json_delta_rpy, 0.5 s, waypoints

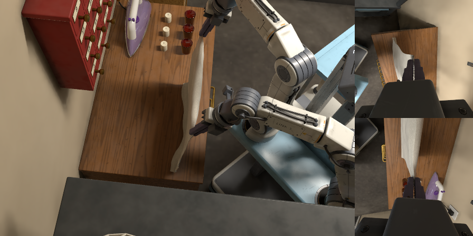R 308 -511 363, 21 -21 -95, 67 -67 30, 2. L 569 -248 356, 34 -34 -88, 62 -62 48, 2. Camera 926 70 1440, -29 -32 -90, -78 63 2

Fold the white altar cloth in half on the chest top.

{"right": {"position": {"x": -4.6, "y": 9.2, "z": 37.3}, "rotation": {"roll": -1.4, "pitch": -1.6, "yaw": 0.0}, "grip": 0.00}, "left": {"position": {"x": -4.3, "y": 8.7, "z": 38.0}, "rotation": {"roll": -2.2, "pitch": -1.9, "yaw": 0.0}, "grip": 0.00}}
